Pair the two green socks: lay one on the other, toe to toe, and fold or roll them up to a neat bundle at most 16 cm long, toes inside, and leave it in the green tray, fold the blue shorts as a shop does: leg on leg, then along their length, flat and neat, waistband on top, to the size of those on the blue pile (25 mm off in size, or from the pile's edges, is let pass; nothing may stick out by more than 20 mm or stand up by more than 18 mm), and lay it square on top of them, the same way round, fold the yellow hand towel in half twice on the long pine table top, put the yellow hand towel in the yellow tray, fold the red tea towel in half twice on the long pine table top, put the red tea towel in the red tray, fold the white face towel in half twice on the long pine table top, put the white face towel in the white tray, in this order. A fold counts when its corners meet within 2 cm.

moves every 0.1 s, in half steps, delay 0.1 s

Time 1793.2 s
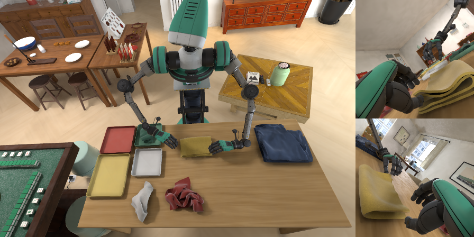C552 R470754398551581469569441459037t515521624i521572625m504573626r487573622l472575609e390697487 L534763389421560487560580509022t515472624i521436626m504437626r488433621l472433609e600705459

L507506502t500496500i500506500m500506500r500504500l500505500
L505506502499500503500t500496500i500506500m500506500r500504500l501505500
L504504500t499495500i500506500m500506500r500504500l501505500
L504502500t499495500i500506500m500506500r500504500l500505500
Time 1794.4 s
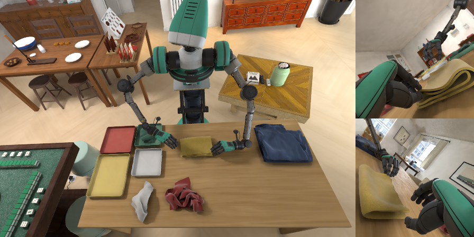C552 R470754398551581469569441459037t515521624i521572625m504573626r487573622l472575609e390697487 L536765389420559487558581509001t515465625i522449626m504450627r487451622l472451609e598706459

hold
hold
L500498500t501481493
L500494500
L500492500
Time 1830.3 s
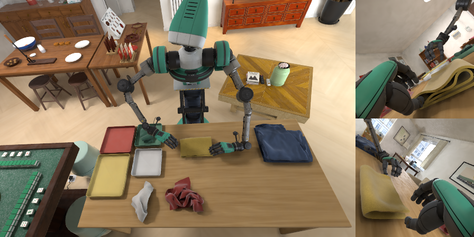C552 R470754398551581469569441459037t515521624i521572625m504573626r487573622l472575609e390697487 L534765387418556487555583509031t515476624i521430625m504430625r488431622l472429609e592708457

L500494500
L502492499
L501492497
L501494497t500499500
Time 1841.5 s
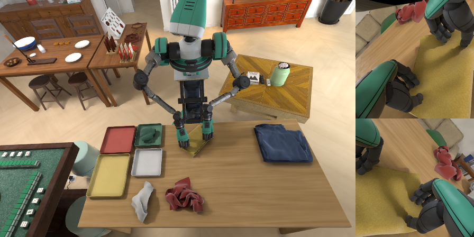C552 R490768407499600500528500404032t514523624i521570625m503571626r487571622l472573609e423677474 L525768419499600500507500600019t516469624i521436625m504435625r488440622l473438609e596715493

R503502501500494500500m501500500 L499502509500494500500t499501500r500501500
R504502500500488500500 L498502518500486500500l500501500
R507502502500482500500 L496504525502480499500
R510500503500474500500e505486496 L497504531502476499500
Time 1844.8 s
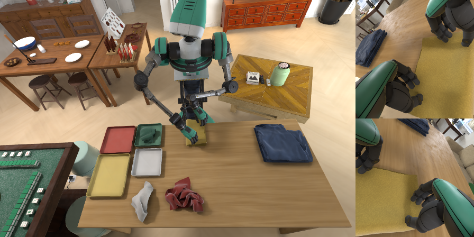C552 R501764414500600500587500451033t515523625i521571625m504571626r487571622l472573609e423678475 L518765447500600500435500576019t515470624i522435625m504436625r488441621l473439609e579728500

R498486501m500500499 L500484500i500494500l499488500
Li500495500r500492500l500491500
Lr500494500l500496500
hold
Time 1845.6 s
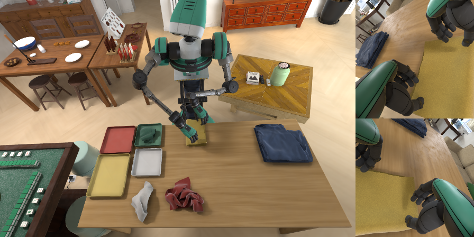C552 R500761414500600500587500451032t515523624i521571625m504571625r487571622l472573609e422676475 L518761447500600500435500576032t515477624i521430625m504430625r488429621l472427609e579727499

R496496506499504498500t500488500i500512500m500512500r500512500l501509500 L503496501499504498500t500512500i500488500m500488500r500488500l500488500
R492490512497506497500 L506492504497510497500e517492494
R487486522495508493500l500505500 L509488507494514496500
R481480529492512490500i500502500l499504500 L514484510492520495500
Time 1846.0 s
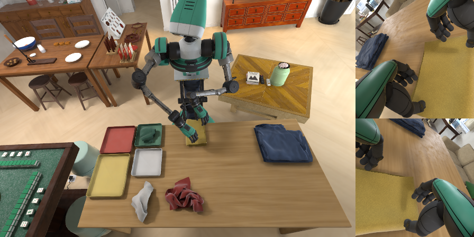C552 R499760415501600499586498448052t515514624i521580626m504581625r487581622l473581609e420675475 L519760447501600499438502578051t515486624i521420625m504420625r488420622l472417609e581726499

R475478537491516488500 L515482511489524493500
R477478543491516486500l500502500 L516482513487526494500
R481482546491516486500 L516484515487526494500
R482484543491516486500 L516484515487526494500
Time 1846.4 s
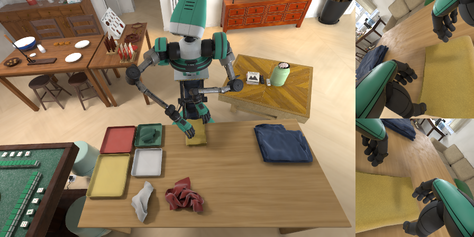C552 R495756422509599492579488440056t515511624i521583625m504583625r487583622l472585609e410670481 L522757449504599490452510587056t515489624i521418625m504418625r488417621l472416609e589724499

R481484539488516485500 L514486514485526495500
R482486537488514485500 L512490515485526495500
R484490538489514487500 L512492515485526495500
R484492538489514487500 L512494515484526497500e545474513
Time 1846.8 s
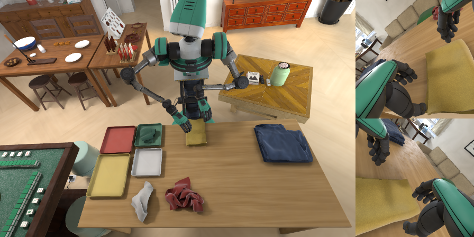C552 R492752430518597482570474433056t515511624i521583625m504583625r487583622l473585609e398681495 L525754451506598479470522593056t515489624i521418625m504418625r488417621l472416609e599720502

R486494537487514488500 L510496515484524497500
R488496537487512488500 L507496514484524497500
R490500536487512488500 L505496513484524497500
R492502535487512488500 L503500514482524498500
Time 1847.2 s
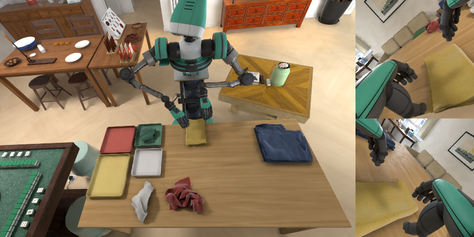C552 R489750438524593471560462430056t515511624i521583625m504583625r487583621l473585609e391689507 L527753454503594467489533594056t515489624i521418625m504418625r488417621l472416609e608715505

R494502536485510489500 L501502515482524498500
R498506539485510489500 L502504516480524499500
R498510541483510489500e496524540 L500508517479524501500
R503516542482510487500e501526536 L498512518478526504500
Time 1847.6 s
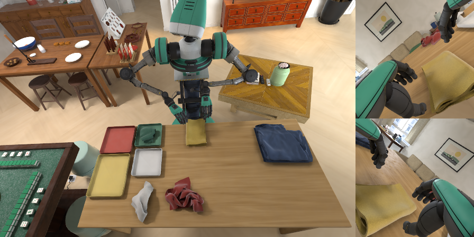C552 R488750446529587460551450430056t515511624i521583625m504583625r487583621l473585609e389694518 L527753457497589454506546589056t515489624i521418625m504418625r488417621l472416609e615711510

R508522544481510488500 L498516518477528507500
R512524544481510488500 L499520520475528507500
R512528544479510489500 L500524522473526508500
R514528542479508489500 L499524520476524509500
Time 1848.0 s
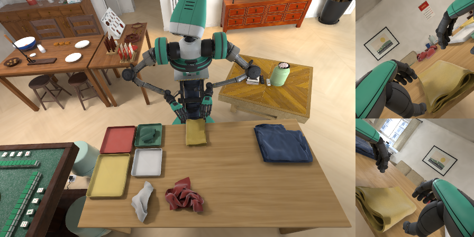C552 R489754454533577446541437434056t515511624i521583625m504583625r487583621l473585609e389701526 L526756460484579441520561577056t515489624i521418625m504418625r488417621l472415609e621707516

R515530539481506488500 L496526518478524510500
R514530533483506489500 L497528516478522508500
R512532527484506491500 L496528512479518508500e493508494
R510530522486504492500 L495526508484512508500
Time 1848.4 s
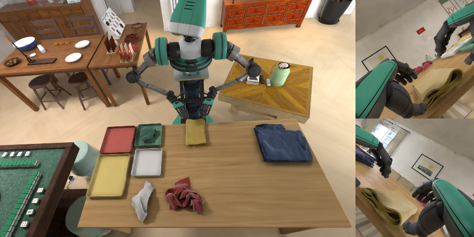C552 R492759462536566434531425442056t515511624i521583625m504583625r487583621l473585609e394709530 L525761464468567432528575561056t515489624i521418625m504418625r488417621l472415609e622707519

R509528512490502495500 L495524504488508507500
R506528504492502496500 L496524501493504505500
R504528499494502496500 L497524497494502502500
R502526495497500497500 L495522493494500502500
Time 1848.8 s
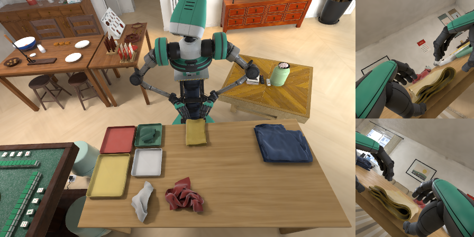C552 R494765465537558428526419448056t515511624i521583625m504583625r487583621l473585609e398716531 L524766465461558429528581551056t515489624i521418625m504418625r488417621l472415609e620710517

R503522490497500499500 L497522491
R503518490 L497516493
R502512495 L500512494500500500500
R501506497
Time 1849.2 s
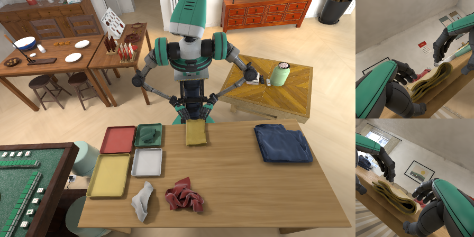C552 R495770463538556426525417450056t515511624i521583625m504583625r487583621l473585609e401719530 L523770463460556427527583549056t515489624i521418625m504418625r488417621l472415609e617713516

hold
L500500500
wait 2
R501500497 L499498498
R504498494 L498498494
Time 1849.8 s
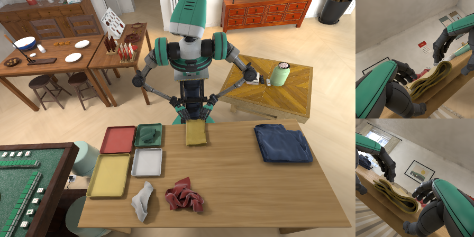C552 R495771463538556426525417450056t515511624i521583625m504583625r487583621l473585609e402719530 L523771463460556427527583549056t515489624i521418625m504418625r488417621l472415609e616714516

R508496486 L497496486
R510496481 L497496482
R511496477 L496498478
R511498477 L495498476
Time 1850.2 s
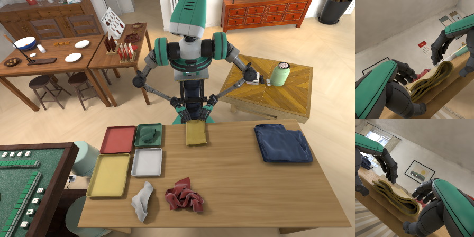C552 R497771460538556426525417450056t515511624i521583625m504583625r487583621l473585609e403720529 L523771460460556428527583549056t515489624i521418625m504418625r488417621l472415609e616713515

R511500477 L497498475
R509500478 L498500477
R506500481 L497500482
R505500485 L497500486
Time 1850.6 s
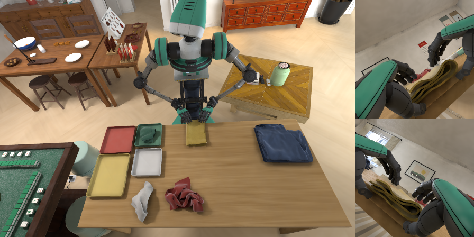C552 R499770455537556426525417450056t515511624i521583625m504583625r487583621l473585609e405721527 L522771455460556427527583549056t515489624i521418625m504418625r488417621l472415609e615714514

R503500490 L498500490
R500500496 L500500494
R499500498
hold
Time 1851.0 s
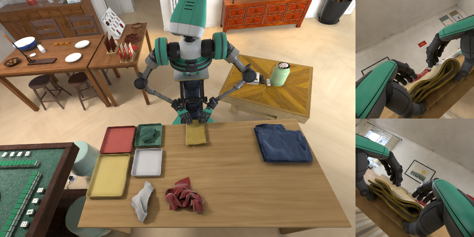C552 R499771453538556426525417450056t515511624i521583625m504583625r487583621l473585609e406722526 L521771453460556428527583549056t515489624i521418625m504418625r488417621l472415609e614714513

hold
R500500500t500503500i500497500m500498500r500497500l500497500 L500500500t500496500i500503500m500503500r500503500l500504500
Rt500506500i500495500m500495500r500495500l500494500 L500502500t500494500i500505500m500505500r500505500l500506500
R501502502i500495500 L501504502
R499506503i500496500m500495500r500496500 L501506502i500501500m499500500r500506500l500505500
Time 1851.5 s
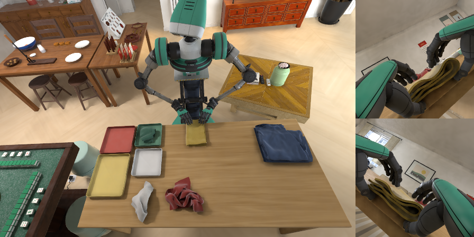C552 R499771453538556426525417450051t515514624i521579626m504580625r487580622l473581609e406722526 L522771453460556428527583549049t515486624i521421625m504422625r488421621l472420609e614714513

R499508503t500504500m499500500r500495500l500496500 L501506502t501491499i500504500m500501500r500505500l500504500
R498508501t500509499i500495499m500499500r500495500l500495500 L501508502t501486497i500507499m500503499r500505500
R499508503t501513498i500493499m500497500r500495500 L501508502t501483497i500509499m500505499l500502500
R499508503t500499500i500501500m500499500r500502500l500502500 L500506500t499503500i500498500m500501500r500497500l500497500
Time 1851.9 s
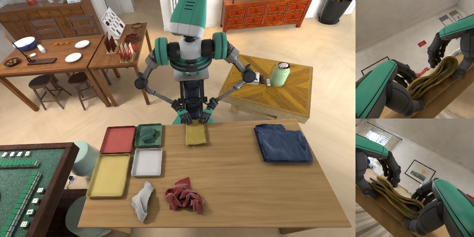C552 R499772454537556426525417450042t515519624i521574625m504578625r487574622l472576609e406722526 L522773454460556428527583549037t516478623i521427625m504424625r488427621l472424609e614715513

Rt499496501 Lt498508502
R501504497t499493501 L500502496t498511502i500494501m500498501
Rt499497500i500501500 Lt499506501i500498501
Lt500501499
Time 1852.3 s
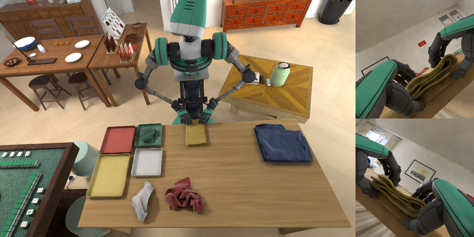C552 R499774454537556426525417450045t515517624i521576625m504577625r487577622l472578609e406723526 L522774453460556428527583549045t515484625i521423625m504424625r488423621l472422609e614715513

Lt500499500i500501500
hold
Lt500499500
hold
Rt500505500i500495500m500495500r500495500l500494500 Lt500494500i500505500m500505500r500505500l500506500
R500498500 L501498502
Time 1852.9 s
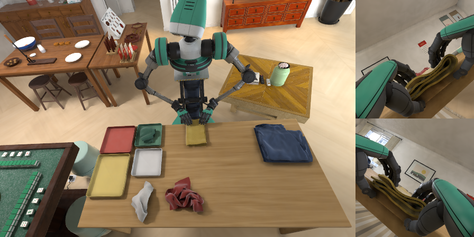C552 R499774454538556426525417450045t515517624i521576625m504577625r487577622l472578609e407723526 L522774453460556427527583549044t515483625i521424625m504424625r488423621l472421609e614715513

Rr500495500 Lt500495500i500505500m500505500r500505500l500506500
R498498501t500504500i500495500m500495500r500495500l500495500 Lt500494500i500506500m500506500r500505500l501506500
Rt500504500i500495500m500495500r500495500l500495500 Lt500494500i500506500m500506500r500505500l501505500
Rt500504500i500495500r500495500l500495500 Li500506500m500506500r500505500l500505500
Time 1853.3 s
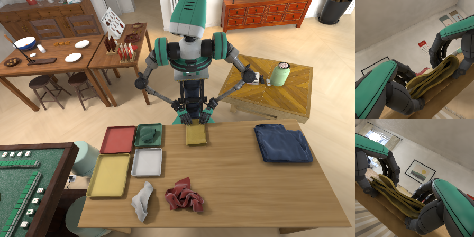C552 R499773454538556426525417450037t515520624i521571625m504572625r487572622l472572609e406723526 L522773454460556428527583549035t515479625i521429626m504429626r488429622l472428609e614715513

Rt500505500i500495500m500495500r500495500l500495500 L500500500t500492499i500507499m500506499r500505500l500505500
R498498501t500505500i500494500m500495500r500495500l500495500 L503498501t500491499i500507499m500507499r500505500l500505500
R499494503t500506500i500494500m500495500r500494500l500495500 L503494501i500507499m500507499r500505500l500505500
R497492503t500506500i500493500m500494500r500494500l500495500 L503492503t499493499m500506499r500505500l500505500
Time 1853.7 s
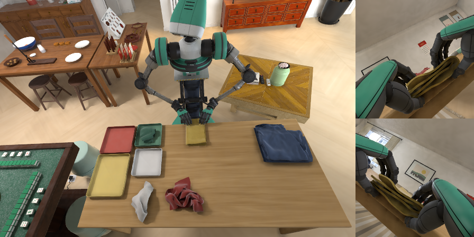C552 R499773454538556426525417450030t515522625i521567626m504567626r487566622l472565609e406723526 L522773454460556428527583549027t516476625i521434626m504434626r488435622l472435609e614715513

R497494503t499506500i500493500m500494500r500494500l500495500 L503492503t499493499i500506499m500506499r500505500l500505500
R497494503t499506499i500492499m500494499r500494499l500495500 L503494503t499493500i500506500m500506500r500505500l500505500
R499494503t499507499i500491499m500493499r500493499l500495500 L501496502t499494500m500506500r500505500l500505500
Rt499507499i500491499m500493499r500494499l501495500 L501498502t499494500i500506500m500506500r500505500l500505500
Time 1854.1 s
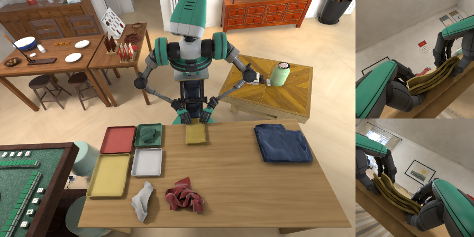C552 R498771455538556426525417450019t516527625i521561627m504561626r487560622l472559609e405722527 L523772455460556428527583549016t516470625i521439626m504439626r488441622l472441609e615714514

R498498501i499492499r500495500l501495500 Lt499491499i500508499m500508499r500505500l500505500
Rt499506500i499492499m500494500r501495500l500495500e497496493 Lt499491499i500509499m500508499r500505500l500505500
Rt499502499i499496498m500493499r501494500l500495500 Lt499490499m500509498r500505500l500505500
Ri500496498m500493499r501494499l500496500 Lt499489497i499508497m500506497r500506500
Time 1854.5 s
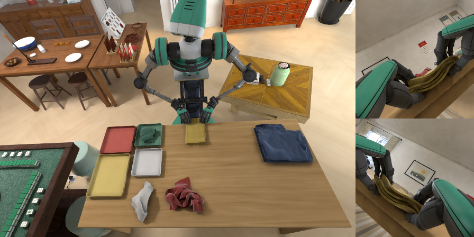C552 R498771455538556426525417450013t516529625i521558627m504557626r487554622l473553609e405721526 L523771455460556427527583549011t516468626i522441627m504443628r488447622l472447609e615714514

Ri500496498m501491498r500494499 Lt500479493i498514495m501510495
Rt500507499i500494498m501497498 Lt501470489i498519493m501512494
Rt501516496i499489496m501496497 L501500497t502469488i498520493m501513494
Rt502525493i499485495m501494496 L501500497
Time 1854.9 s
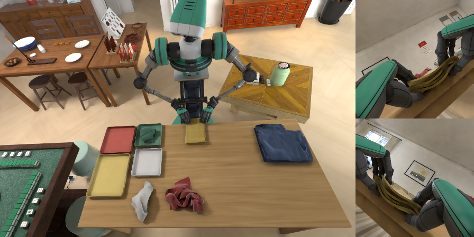C552 R498770455538556426525417450012t515526625i521554627m504553627r487550622l472549609e405721526 L523771455460556427527583549009t516466626i522442627m504444627r487452622l472451609e615714514

Rt502529490i498483493m501492495
Rm500492496r501495498
hold
Rt502525491
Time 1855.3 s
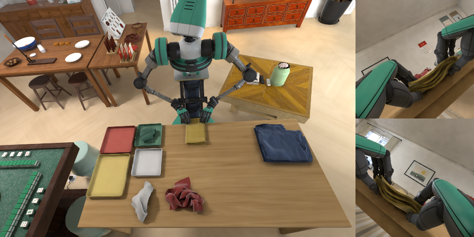C552 R498770455538556426525417450008t515531624i518554626m504553626r487550623l472549609e405721526 L523771455460556428527583549007t516466626i521442627m503444627r487452622l472451609e615714514

hold
R497502499 L501500497
R497498499t503525491 L501496497
R499490498 L503488497502500499500
R499482496503500501500 L502480495
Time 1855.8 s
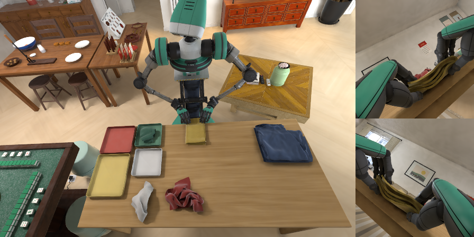C552 R499770455538556426525417450008t515531624i516554626m503553626r487549623l472549609e404721526 L523771455460556428527583549007t516466626i521442627m503445627r487452622l472451609e616714514

R498472494504500500500i503482493 L502472493504500500500e511482496
R498464494506500500500 L502464493506500500500e515476494
R497458493506500500500m501492496r501496498 L501458491506500500500
R498454490506500500500 L501456491506500500500
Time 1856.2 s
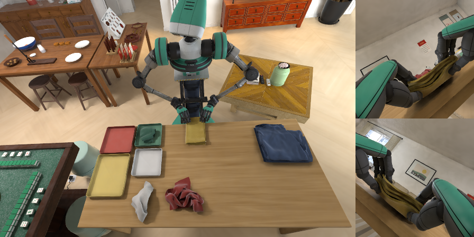C552 R499765454538558428526419448007t515532624i516554626m503553626r487548622l472549609e402719526 L523765454460558429527581551007t516465626i521442627m503445627r487452622l472451609e618710514

R497452486508500499500 L501452487506498500500
R497450482508500499500 L502450482509498501500
R498448477508500499500 L502448478509500501500
R498446473508500499500 L501446474511500500500
